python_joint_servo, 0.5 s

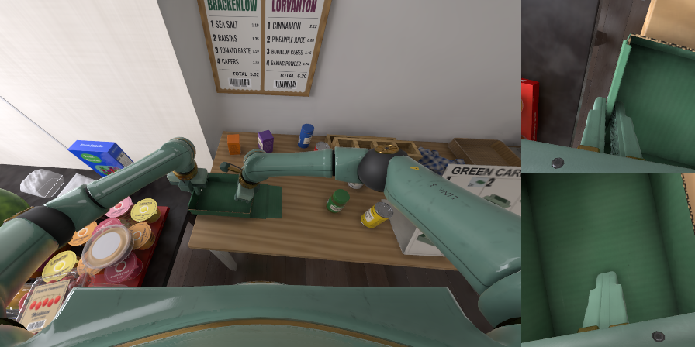R joints 71 6 -102 77 89 -58 3, 430 85 16, 3 38 -93, 100 -6 1, 0. L joints 45 39 -58 99 88 -116 84, 439 236 39, 2 9 -100, -6 -99 -9, 8. Torso joints 383. Base. Head 0 54. Camera 120 -1 590, 59 0 -81, 0 -100 0
right.servo_j([1.240, 0.112, -1.780, 1.336, 1.559, -1.011, 0.047])
right.gripper.move(0.000)
left.servo_j([0.790, 0.684, -1.020, 1.728, 1.539, -2.023, 1.463])
left.gripper.move(0.008)
torso.move(0.383)
base.move(0.000, 0.000, 0.000)
head.move(-0.001, 0.948)

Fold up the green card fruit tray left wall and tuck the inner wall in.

right.servo_j([1.229, 0.101, -1.782, 1.307, 1.571, -1.012, 0.027])
left.servo_j([0.778, 0.653, -1.040, 1.677, 1.488, -2.013, 1.453])
left.gripper.move(0.005)
torso.move(0.382)
